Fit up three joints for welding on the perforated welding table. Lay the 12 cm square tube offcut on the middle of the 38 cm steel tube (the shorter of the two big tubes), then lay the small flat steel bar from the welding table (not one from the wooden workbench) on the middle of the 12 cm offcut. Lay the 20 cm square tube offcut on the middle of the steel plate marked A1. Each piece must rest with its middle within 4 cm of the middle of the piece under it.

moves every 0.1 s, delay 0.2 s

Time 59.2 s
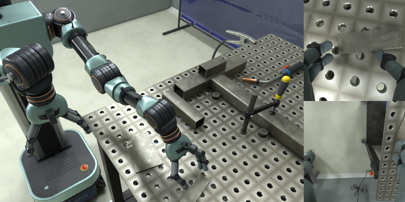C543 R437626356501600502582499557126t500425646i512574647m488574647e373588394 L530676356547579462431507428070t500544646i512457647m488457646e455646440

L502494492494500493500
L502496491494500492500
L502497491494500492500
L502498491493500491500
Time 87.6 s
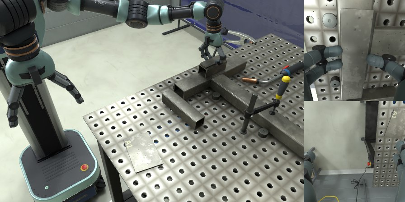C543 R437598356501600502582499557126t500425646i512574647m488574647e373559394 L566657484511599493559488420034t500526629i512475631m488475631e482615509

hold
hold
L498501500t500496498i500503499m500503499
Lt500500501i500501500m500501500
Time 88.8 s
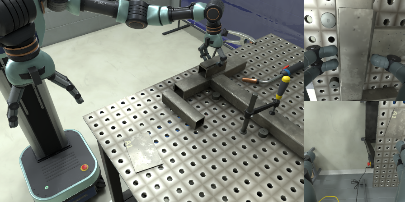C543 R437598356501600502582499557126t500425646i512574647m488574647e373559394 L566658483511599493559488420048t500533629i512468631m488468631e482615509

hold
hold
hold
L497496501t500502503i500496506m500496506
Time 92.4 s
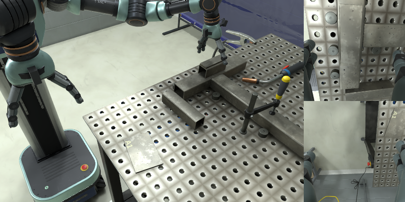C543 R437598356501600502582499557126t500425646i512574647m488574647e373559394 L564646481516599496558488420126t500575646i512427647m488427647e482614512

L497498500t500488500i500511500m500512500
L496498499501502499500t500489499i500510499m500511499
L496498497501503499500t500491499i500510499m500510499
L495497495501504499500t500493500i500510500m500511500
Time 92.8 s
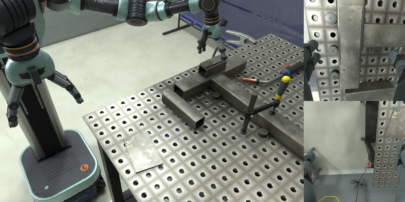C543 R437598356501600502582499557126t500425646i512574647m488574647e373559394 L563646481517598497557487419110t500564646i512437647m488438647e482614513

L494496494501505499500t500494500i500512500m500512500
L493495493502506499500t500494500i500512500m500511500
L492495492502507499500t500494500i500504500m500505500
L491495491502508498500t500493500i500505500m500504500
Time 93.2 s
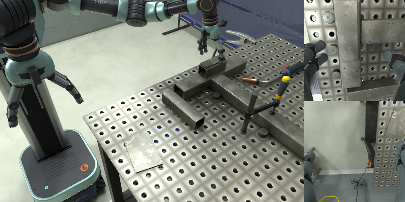C543 R437598356501600502582499557126t500425646i512574647m488574647e373559394 L562645478518598498551489415088t500556646i512450647m488451647e482615512

L489495489502509498500t500492500
L488495488502510498500t500497500i500507500m500507500
L487495486502511498500t500500499i500501500m500501500
L486496486502512498500t500499500i500502500m500502500
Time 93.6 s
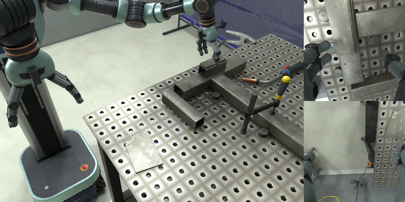C543 R437598356501600502582499557126t500425646i512574647m488574647e373559394 L558643473521598498539490408076t500548646i512455647m488455647e481617513

L486496485501513498500t500487499i500508499m500508499
L486497485501514497500t500497500i500498500m500498500
L487499485501515497500i500497500
L486499484502516498500
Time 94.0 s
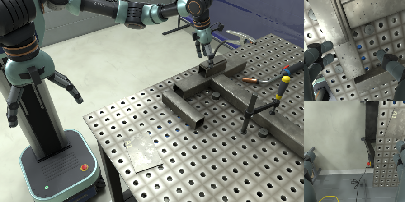C543 R437598356501600502582499557126t500425646i512574647m488574647e373559394 L553642466524597497520492402064t500541645i512460646m488460646e480619514

L485498483501516499500
L483498482501516499500t500501500
L483498482501516498500
L483499482501517498500
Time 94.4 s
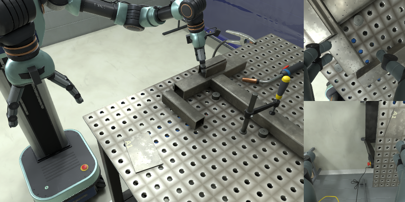C543 R437598356501600502582499557126t500425646i512574647m488574647e373559394 L547642458525597493495494400073t500545645i512456647m488455647e479622513

L482501482501518499500
L483503483500518499500
L484503482500518499500
L484504481501517499500
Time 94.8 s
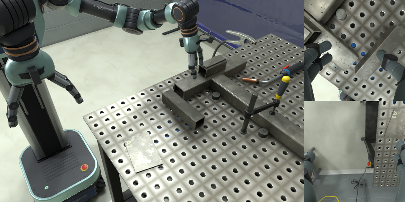C543 R437598356501600502582499557126t500425646i512574647m488574647e373559394 L540643450525596488469496405073t500546645i512456647m488455647e478625511

L484505481501517499500
L485506482500517499500
L486508483500516499500
L486510483500516499500
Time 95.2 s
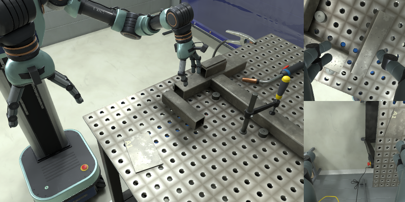C543 R437598356501600502582499557126t500425646i512574647m488574647e373559394 L533646441523596483446498416073t500546645i512456647m488455647e477629507

L487512484500515499500
L489516488500512500500
L492521491500509500500
L496524495500506500500
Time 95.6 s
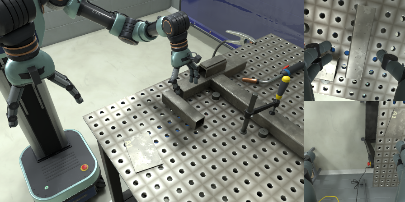C543 R437598356501600502582499557126t500425646i512574647m488574647e373559394 L528652435519596478429498430073t500546645i512456647m488455647e474634504

L497524498500503500500
L497524500500502499500
L498522500
L498519500500501500500
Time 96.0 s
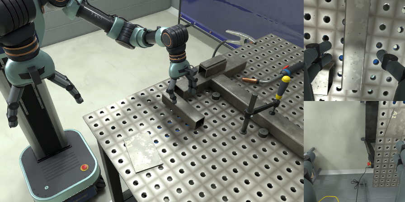C543 R437598356501600502582499557126t500425646i512574647m488574647e373559394 L527663433518596478424499435073t500546645i512456647m488455647e471638504

L498517500
L498515500
L498514500
L498511500
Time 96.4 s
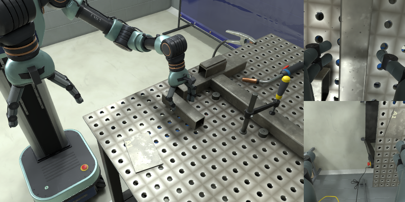C543 R437598356501600502582499557126t500425646i512574647m488574647e373559394 L527671433518596477424499435073t500546645i512456647m488455647e469641505

L499508501
L499506501
L499503501
L498501501
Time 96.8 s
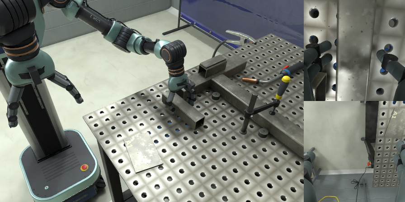C543 R437598356501600502582499557126t500425646i512574647m488574647e373559394 L527676433518596477424499435073t500546645i512456647m488455647e468642505

hold
hold
hold
hold
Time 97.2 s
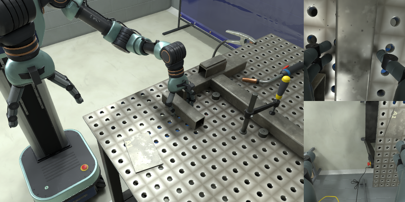C543 R437598356501600502582499557126t500425646i512574647m488574647e373559394 L527677433518596477424499435073t500546645i512456647m488455647e467643505

hold
L500498500
hold
hold
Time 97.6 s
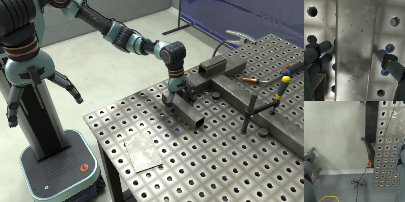C543 R437598356501600502582499557126t500425646i512574647m488574647e373559394 L527677433518596477424499435073t500546645i512456647m488455647e467643505

hold
Lt500495500i500505500m500505500
hold
Lt500495500i500505500m500505500
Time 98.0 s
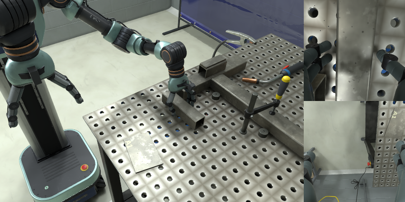C543 R437598356501600502582499557126t500425646i512574647m488574647e373559394 L527677433518596477424499435072t500545645i512456647m488456647e467643505

Lt500495500i500505500m500505500
Lt500495500i500505500m500505500
Lt500495500i500505500m500505500
Lt500495500i500505500m500505500
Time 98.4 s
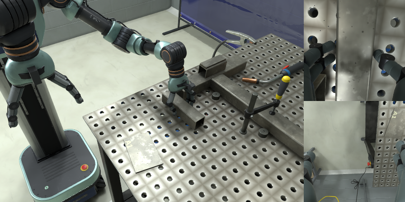C543 R437598356501600502582499557126t500425646i512574647m488574647e373559394 L527677433518596477424499435059t500538645i512463647m488462647e467643505

Lt500495500i500505500m500505500
Lt500495500i500505500m500505500
Lt500495500i500505500m500505500
Lt500499500i500501500m500501500
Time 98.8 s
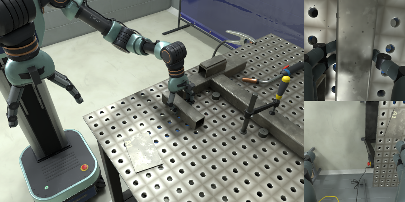C543 R437598356501600502582499557126t500425646i512574647m488574647e373559394 L527677433518596477424499435049t500533646i512468647m488467647e467643505

Lt500497499i500503499m500503499
Lt500493498i500505499m500505499
Lt500492498i500506499m500506499
Lt500492498i500506499m500506499
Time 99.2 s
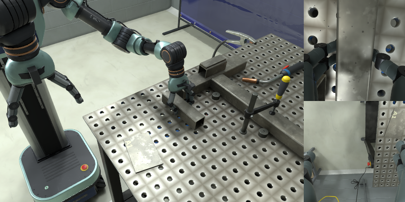C543 R437598356501600502582499557126t500425646i512574647m488574647e373559394 L527677433518596477424499435047t500532645i512468647m488468647e467643505

hold
hold
Lt500486497i500512498m500511498
Lt500477493i500519495m500519495
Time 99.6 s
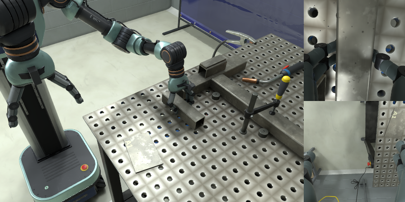C543 R437598356501600502582499557126t500425646i512574647m488574647e373559394 L527677433518596477424499435046t500531645i512469647m488468647e467643505

Lt500473491i500521494m500521494
Lt500472490i500522494m500522494
L498496501
L499495501
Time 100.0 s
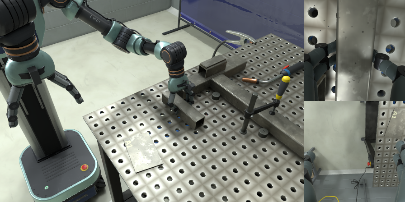C543 R437598356501600502582499557126t500425646i512574647m488574647e373559394 L527677433518596477424499435044t500530645i512469646m488469646e467643505

L499493500
L498490500
L497487500
L497485500499501499500
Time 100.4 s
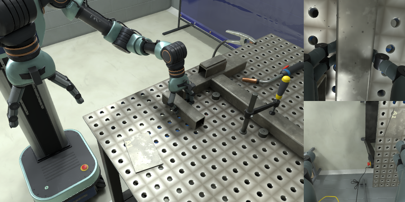C543 R438598356500600502582499557126t500425646i512574647m488574647e373559394 L527676433517596478424499435044t500530645i512469646m488469646e468642505

L496482500
L495482499
L495484497
L495486496500501500500
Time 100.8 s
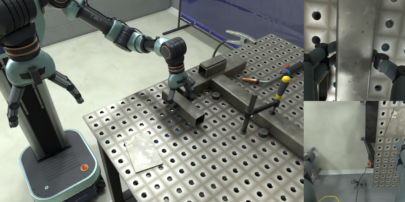C543 R438598356501600502582499557126t500425646i512574647m488574647e373559394 L527671432518596477423499436044t500530645i512469646m488469646e469641505

L495488496
L495490497
L496491498
L497493499
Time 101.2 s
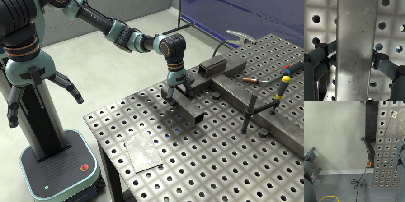C543 R438598356501600502582499557126t500425646i512574647m488574647e373559394 L525668430517596477423499437044t500530645i512469646m488469646e469641503

hold
hold
L498495501
hold
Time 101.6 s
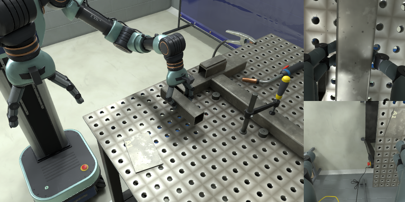C543 R438598356501600502582499557126t500425646i512574647m488574647e373559394 L525667430517596477423499437044t500530645i512469646m488469646e469641502

hold
hold
L497496501
hold
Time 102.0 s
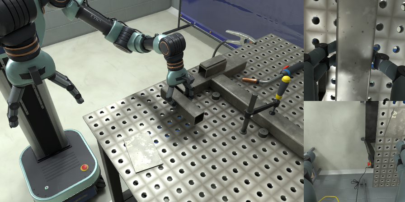C543 R438598356501600502582499557126t500425646i512574647m488574647e373559394 L525667430517596477423499437044t500530645i512469646m488469646e469641502

L497495501
hold
hold
hold
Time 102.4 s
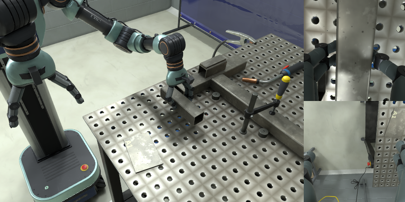C543 R438598356501600502582499557126t500425646i512574647m488574647e373559394 L525667430517596477423499437044t500530645i512469646m488469646e469641502

L497496500
L497496500500501500500
L496495498
L494495496
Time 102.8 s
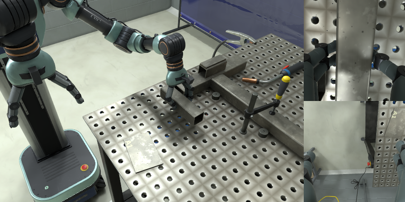C543 R438598356501600502582499557126t500425646i512574647m488574647e373559394 L525667430517596477422498437044t500530645i512469646m488469646e469641502

L493495494500501500500
L492494493
L492494492500501499500
L491494490500502499500
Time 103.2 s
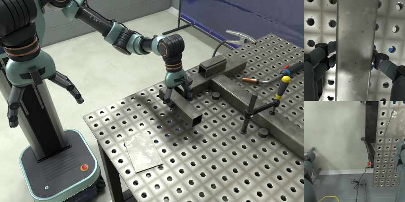C543 R438598356501600502582499557126t500425646i512574647m488574647e373559394 L523667427516596477422498438044t500530645i512469646m488469646e468642499

L491494489500502500500
L490495489499502500500
L488495488499502499500
L486494487500502500500
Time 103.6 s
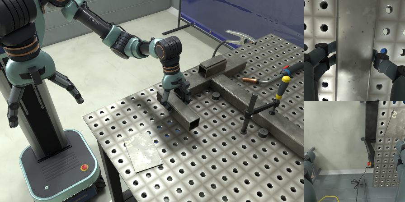C543 R438598356501600502582499557126t500425646i512574647m488574647e373559394 L520666422516596476420498440044t500530645i512469646m488469646e467644494

L486493486500503500500
L485494484500503500500
L485494484500503499500
L485493484500503499500
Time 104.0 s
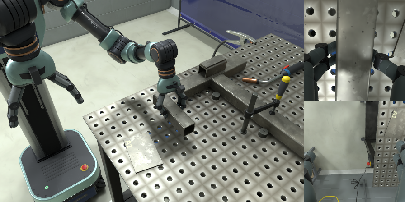C543 R438598356501600502582499557126t500425646i512574647m488574647e373559394 L515666415515596475418498443044t500530645i512469646m488469646e464646487

L485493484500503500500
L484494483500503500500
L483495483500503500500
L482495482499503500500
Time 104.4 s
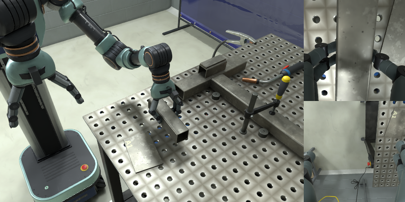C543 R438598356501600502582499557126t500425646i512574647m488574647e373559394 L509665408514596475415499447044t500530645i512469646m488469646e460647479

L483495483499503500500
L482495484500503500500
L482496484500503500500
L482496484500504499500
